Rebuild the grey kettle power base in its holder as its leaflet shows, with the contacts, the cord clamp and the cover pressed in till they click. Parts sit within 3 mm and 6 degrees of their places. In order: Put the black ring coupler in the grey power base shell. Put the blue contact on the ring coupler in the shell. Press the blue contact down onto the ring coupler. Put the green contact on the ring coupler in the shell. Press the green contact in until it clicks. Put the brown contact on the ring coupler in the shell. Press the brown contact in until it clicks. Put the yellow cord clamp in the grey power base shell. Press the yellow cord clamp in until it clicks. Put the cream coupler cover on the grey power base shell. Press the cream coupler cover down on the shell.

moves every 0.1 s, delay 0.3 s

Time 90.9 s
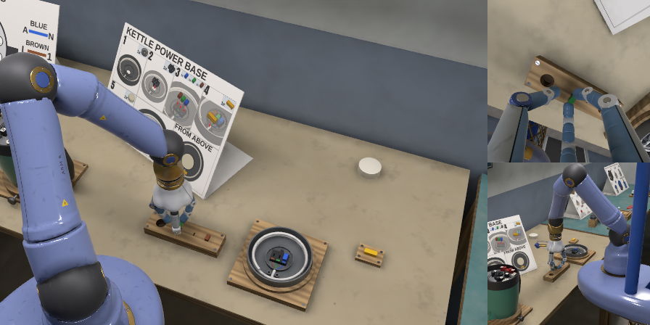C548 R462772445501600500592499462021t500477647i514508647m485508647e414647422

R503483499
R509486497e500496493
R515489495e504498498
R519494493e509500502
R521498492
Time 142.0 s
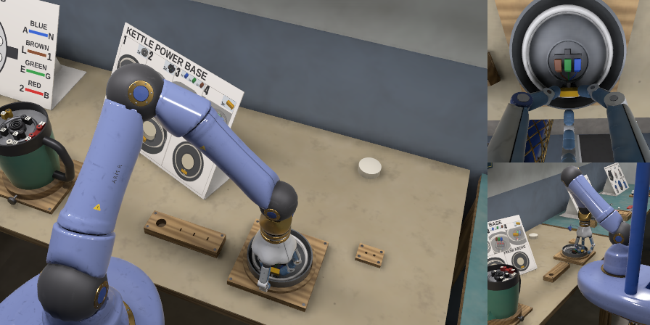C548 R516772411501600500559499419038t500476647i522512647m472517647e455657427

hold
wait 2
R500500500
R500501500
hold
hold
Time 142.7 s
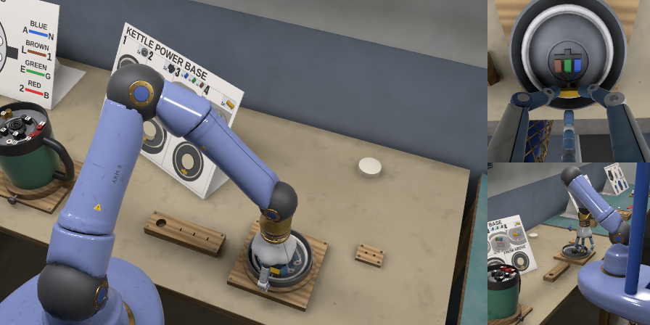C548 R516772411501600500559499419038t500476647i522512647m472517647e455657427

R500500500
hold
hold
Rt500498499i502501499
hold
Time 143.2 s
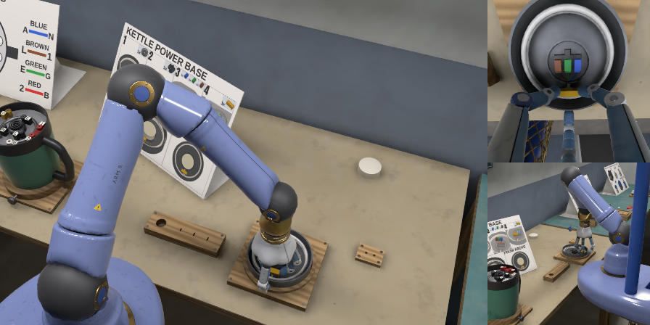C548 R516773411501600500559499419038t500476647i522512647m472517647e456657427

Rt500498499
Rt500497499i503502500
Rt500495500i504502501
Rt500494501
hold
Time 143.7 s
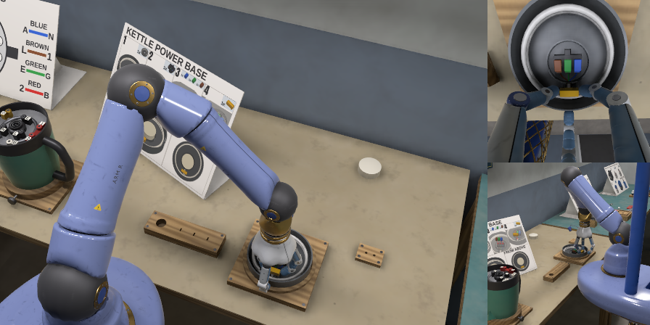C548 R516773411501600500559499419042t500474646i524514646m472517647e456657427

Ri501501500
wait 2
R500497500
R500493500
R500491500
R500490500
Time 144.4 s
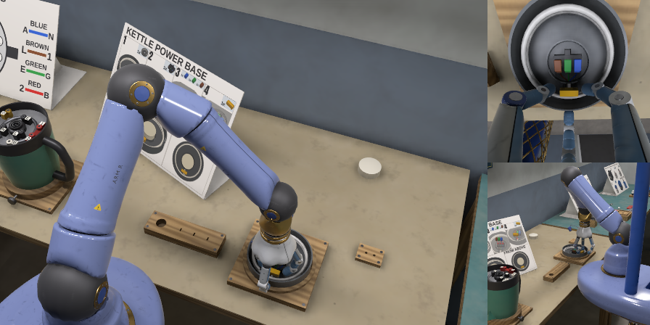C548 R516772411501600500559499419049t500468647i528516647m472517647e455657427

R500491500
R500493500
hold
R500499500
R500499500
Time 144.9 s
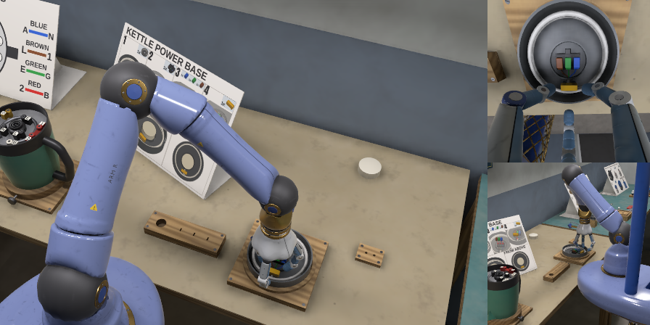C548 R516768411501600500559499419049t500468647i528516647m472517647e453655426

hold
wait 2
Rt500506500i495497500m504497500
R500501501
R501501501t500506500i495497500m504497500
R501500501t500506500i495497500m504498500
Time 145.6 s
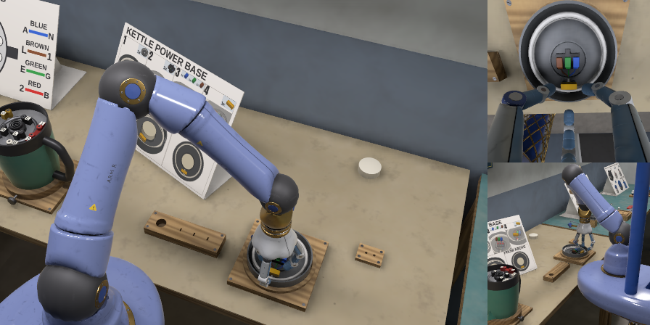C548 R516767411501600500559499419047t500469647i527515647m472516647e453655426

R501500501t500506500i495497500m504498500
R501500502t500506500i495497500m504498500
R501501502t500506500i494497500m504498500
R501501501t500506500i494497500m504497500
R501501501t500506499i494497499m504497500
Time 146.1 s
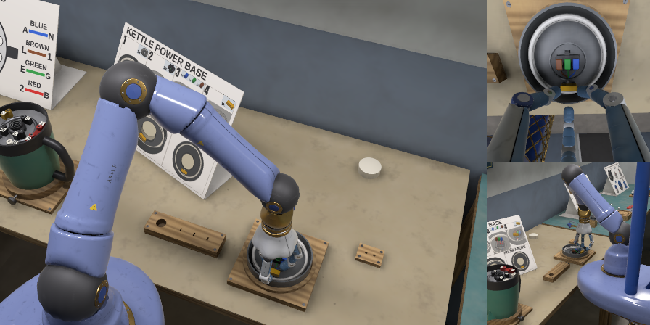C548 R517768412501600500559499419029t500479647i519511647m478512647e453655426

R500502501t500506499i494497499m504497500
R500502500t500506500i495497500m505498500
R500502500i496497500m505498500
R500502500t500505500i496497500m505498500
Rt500505500i495497500m505497500
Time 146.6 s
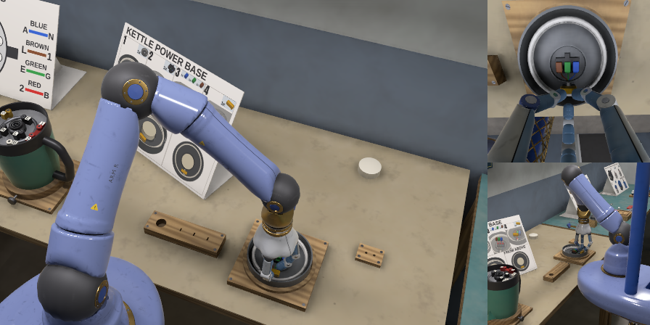C548 R517769412501600500559499419012t500489646i511506647m484509647e454656427

R500501500t500505500i495497500m505497500
R500501500m505497500
Rm505497500
Rm505497499
Rt500505497i493496496m504497497
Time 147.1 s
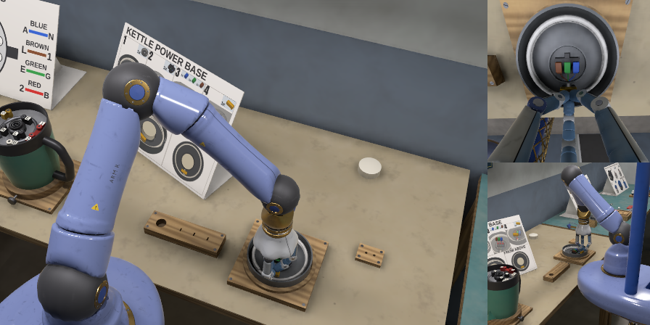C548 R517769412501600500559499419001t500494648i507504648m491506647e454656427

Ri494496496
Ri494496496
Rt500506497i493495496m505497497
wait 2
R500501500t500505497i493496496
R500502500
R500502500
R500502500i494496496
R500503500
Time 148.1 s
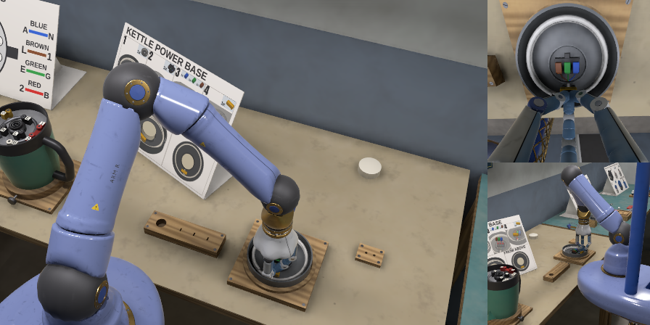C548 R517770412501600500559499419000t500494647i506504648m492505647e454656427

R500504500t500504498
R500504500t500506497i492495495m507496496
R499505500t500510495i487492492m512493493
R499506500t500513493i484490490m515491491
R499507500
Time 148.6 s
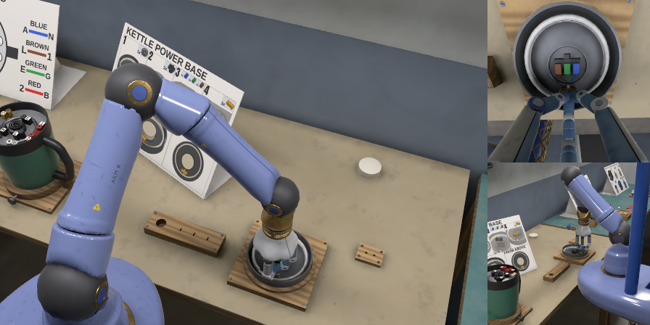C548 R517771412501600500559499419000t500494647i506504647m493504647e455657427

R499508499
R499509499
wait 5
R499510500
R499511500
R499512499
hold
hold
R499513499
hold
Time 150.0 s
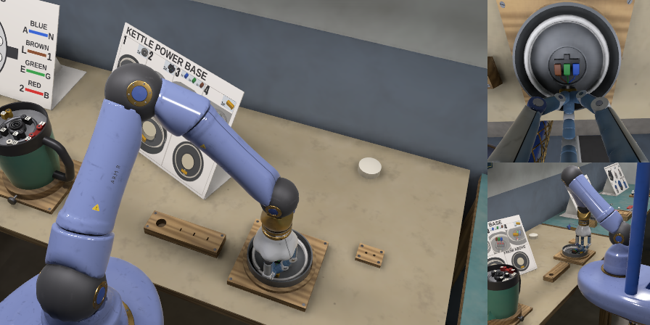C548 R517771413502600501559500419000t500495646i505504646m494504646e455657427

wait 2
R499510499
R499507499
R499503499
R499499499
R499495499i484490490e497500502
R499492500
R500492501
R500494500
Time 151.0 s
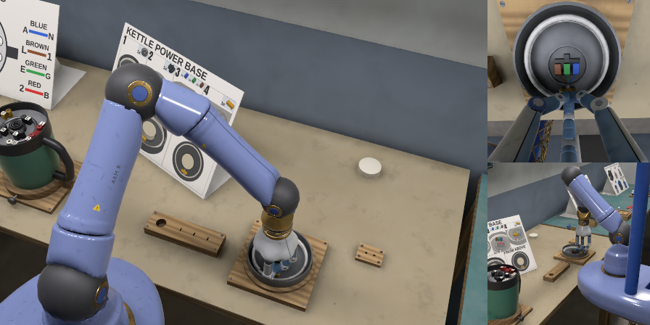C548 R517770412501600500559500419000t500494647i505504647m494504646e454657427

R500497500
R500499500
hold
Rt500507497i491494495m506496496
Rt500504498i494496497m504498498
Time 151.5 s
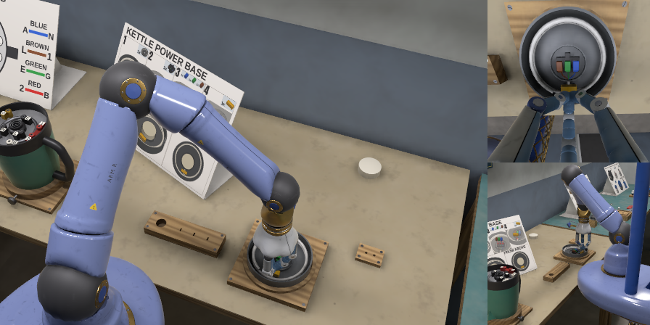C548 R517767412501600500559499419000t500494647i505504647m494504646e453655427

Rm504498498
hold
Ri494496496
R500499500
R500495500e500495500
R500487500e501487501
R500480500i494497497e501480501
R500477500t500504498e500478500
R500478500e500479499
R500481500e501481500
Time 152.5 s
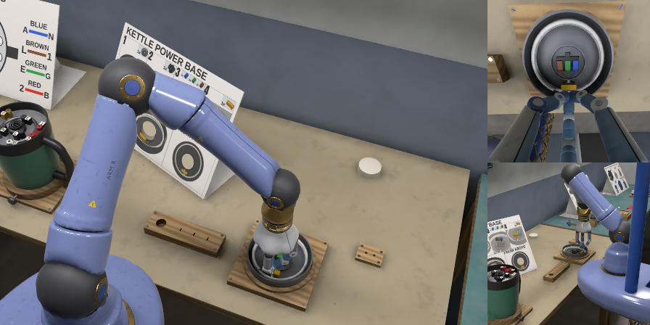C548 R517763412501600500559499419000t500494647i506504647m493504647e453650427

R500488500t500504497e502487501
hold
hold
Rt500504498
hold
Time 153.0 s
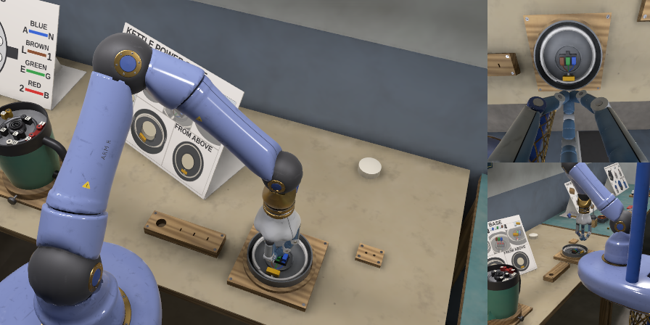C548 R517753412501600500559499419000t500493647i506505648m493504647e453641427

R500500500i495497497
Rt500504498 B501500500
B506500500
B514501500
B521501500
B527501500
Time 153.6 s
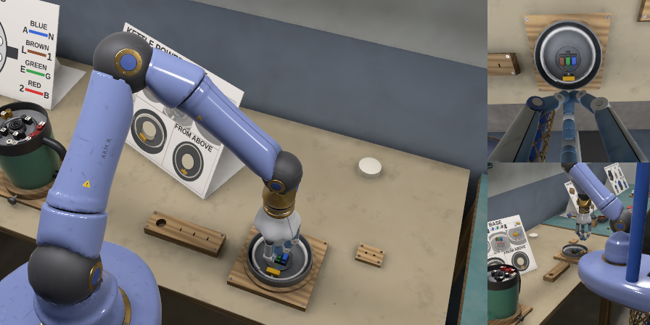C548 R517753413501600500559499419000t500493647i506504647m493504647e454642428

B532502500
B536502500
Ri495498497 B540502501
B541502501
B540502500
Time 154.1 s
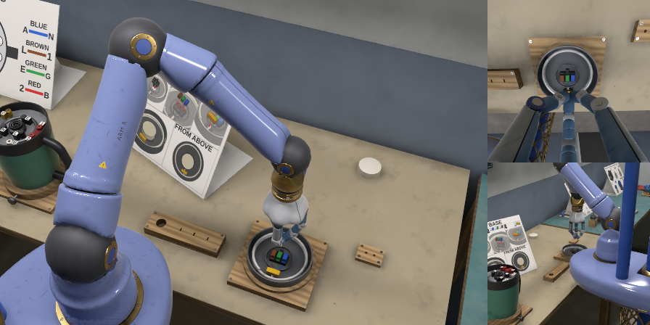C548 R523754426501600500559499419000t500493647i506504647m493504647e460642442

B539502500
B536502500
B532502500
B526502500
Rt500503498 B519501500
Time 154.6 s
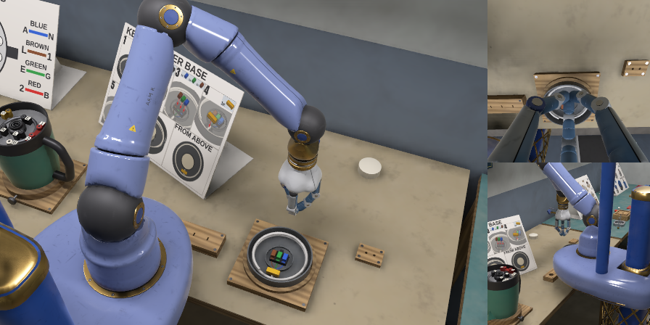C548 R532754446501600500559499419000t500493647i506505647m493504647e469642462

B512500500
B505500500
hold
hold
R505501504500503500500t500499500i499500499m501500499
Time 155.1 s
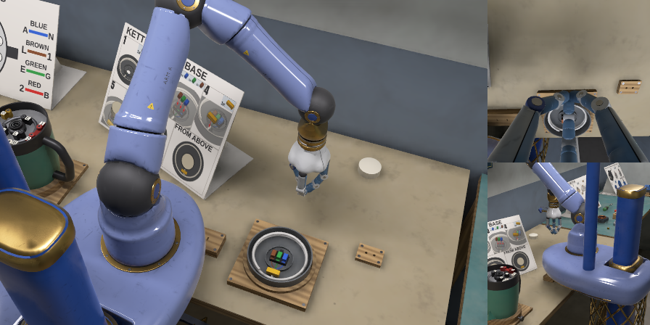C548 R537754456501600500559499419000t500493646i506505647m493504647e473642470

R510502509500506500500t500481502i515509502m486509501
R512503510500507500500t500463501i532519501m470518501
R513503510500507500500t500464500i534520500m466520500
R514502511500508500500t500474498i526515498
R514502512500508500500i513507498
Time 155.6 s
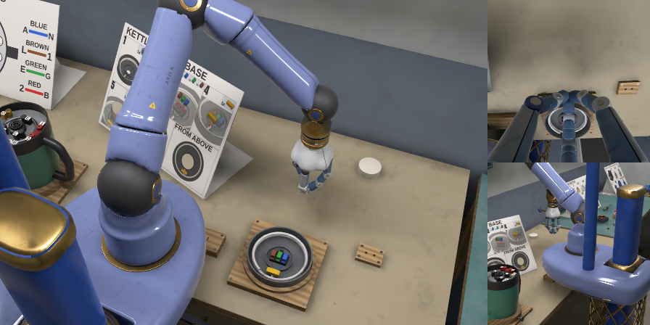C548 R539754458501600500555499417006t500488647i509506647m491506647e474643472

R515503513501508499500t500495499m495502499
R516503514501509499500t500499500
R517503515500510500500
R518504516500511500500i500499500
R519504516501511499500t500501500
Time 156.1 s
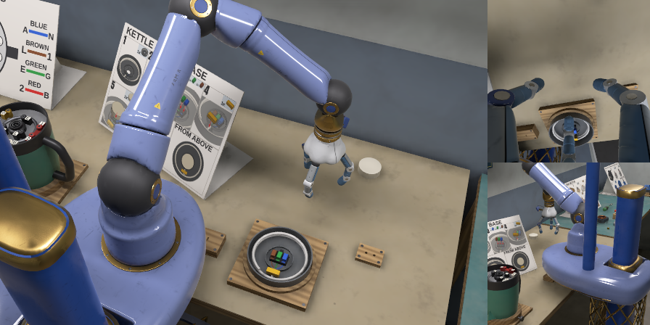C548 R548756465501600500540499408085t500449646i544526647m457525647e479652476

R520504517501511499500
R521504517500512500500
R522504517500512500500e512521505
R521504516501512499500e512521504
R520504517501512499500
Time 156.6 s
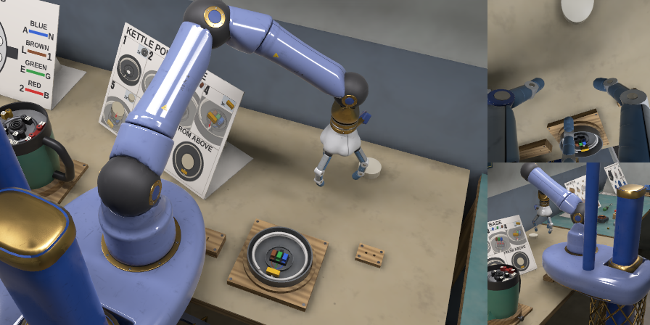C548 R557758473500600499522499402085t500449647i544526647m456525647e484659478

R521504517500511499500
R521504516500511499500
R520504515501511499500
R519505515501511499500
R517506515501510500500
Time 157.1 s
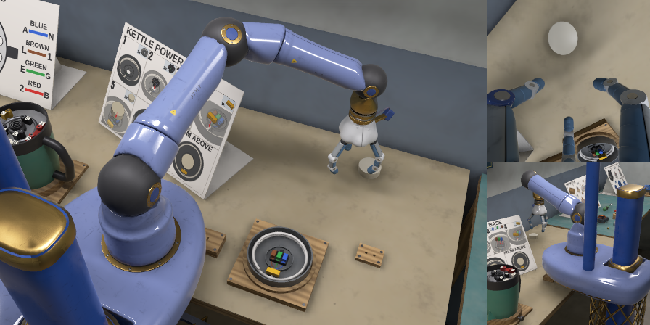C548 R569760482500600499499499400085t500450647i544526647m456525647e492671480

R516507514501509500500
R514509511501509499500
R512510509501508499500
R510512508501507499500
R508513506501507500500
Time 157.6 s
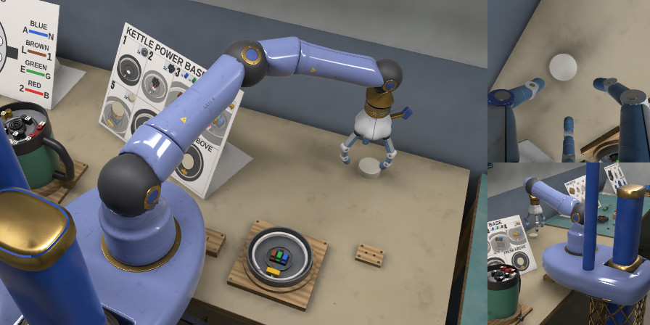C548 R580764491500600499477499403085t500450647i544526647m456525647e503684475

R506513505500507500500
R505512504500506499500
R503507502501504499500
R501502501
hold
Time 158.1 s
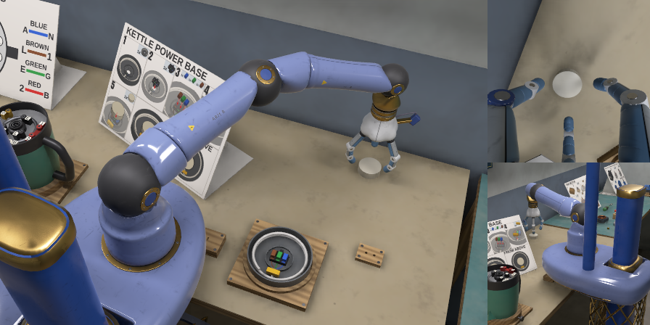C548 R585771494500600499464499407085t500450647i544526647m456525647e509692472

hold
hold
R500503500t500505500i495497500m504498500
R500506501i492495500
R501508501t500505500i496497500m504498500
R501508500t500505500i496497500m504498500
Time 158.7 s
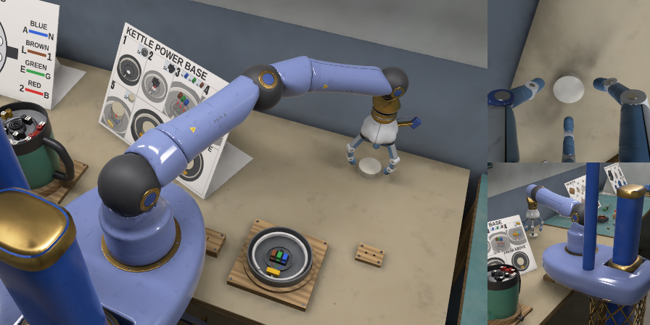C548 R585773495501600500461500408083t500451647i543525647m457525647e509693472

R500509499t500505500m504497500
R500509500t500502500i496498500m503498500
R500507500t500506499i491495498m508496499
R501505499t500502500i498499500m502499500
R501503499t500499500i502501500
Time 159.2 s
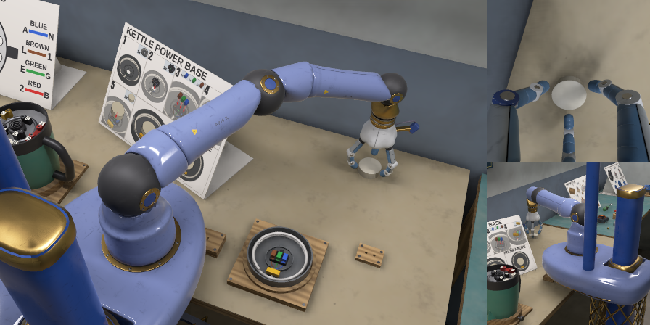C548 R585778495501600500461500408068t500458647i536521647m463521647e510696471

R500501500t500498500
hold
R500500500
hold
hold
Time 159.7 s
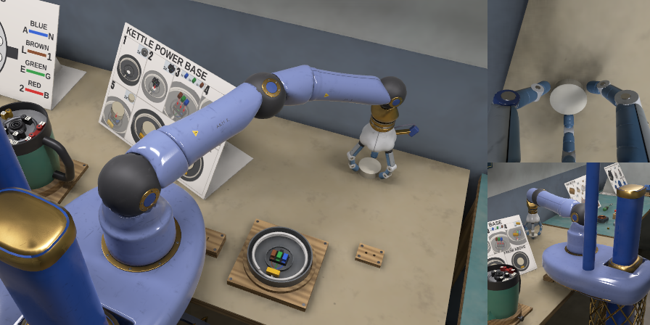C548 R586779495501600500461500408065t500459646i535520647m465520647e510697471

hold
Rt500504500i496498500m504498500
hold
Rt500504500i496498500m504497500
Rt500504500i496498500m504497500
Rt500504500i496498500m504498500
Rt500502500i497498499m503498499
Rt500506498i492495497m508495497
Rt500510497i487492495m513492495
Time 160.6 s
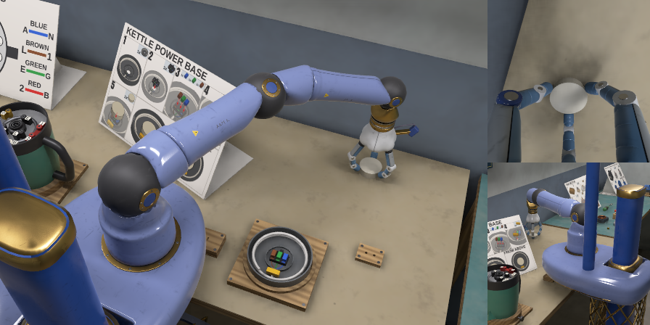C548 R586779495501600500461500408056t500464647i531518647m469518647e510697471

Rt500511496i486492495m514492495
Rt500511497
Rt500510497
Ri487492496
hold
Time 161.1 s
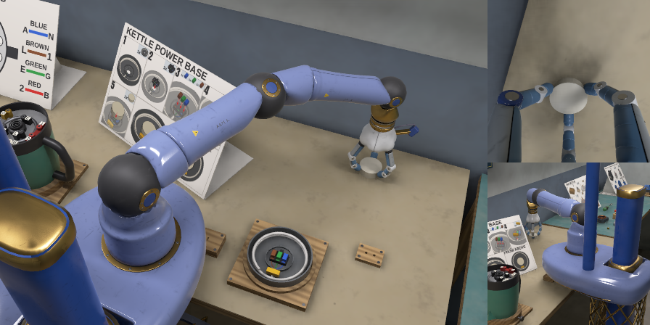C548 R586779495501600500461500408053t500465646i530517646m471517646e510697471

R499496500
R498488499
R498482497
R498481497
R496481496
R494482494e491488508
R491484491e489486509
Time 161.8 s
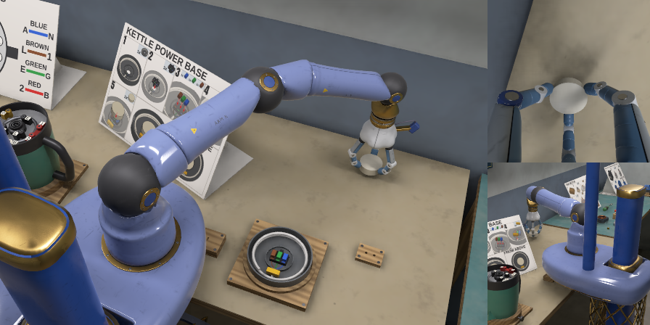C548 R585774494501600500461500408053t500465646i530517646m471517646e508691472

R488488487e487482509
R486491484
R484494482
R482496480
R482497479
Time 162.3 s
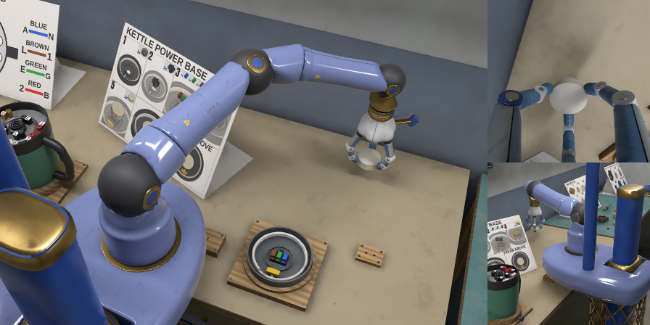C548 R581766490501600500461500408053t500465646i530517646m471517646e503684476

R481498479
R480498478
R480498477e487488504
R480498476
R480498476
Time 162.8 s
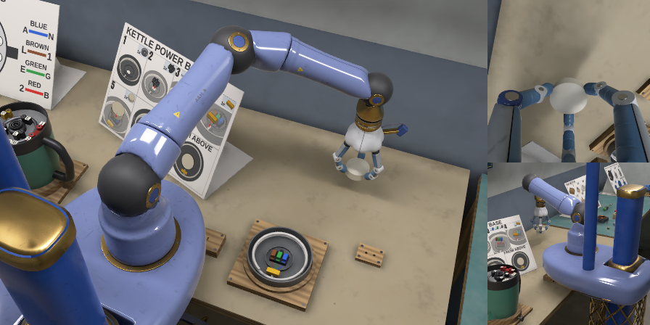C548 R570764478501600500461501408053t500465646i530517646m471517646e492671480

R479497474
R478497475
R478498475
R478498474e491489498
R479497475
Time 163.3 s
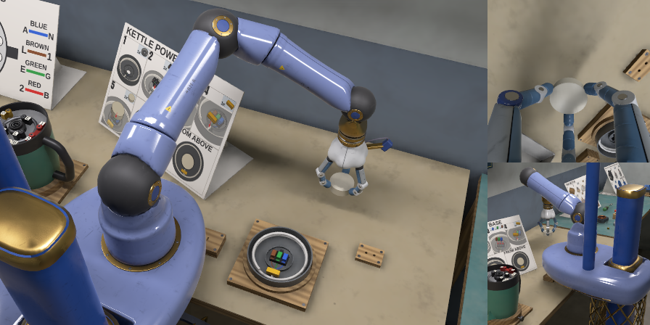C548 R558763465501600500461501408053t500465646i530517646m471517646e486663480

R478497476
R479498475
R479498476
R480497478
R480497478e495492496
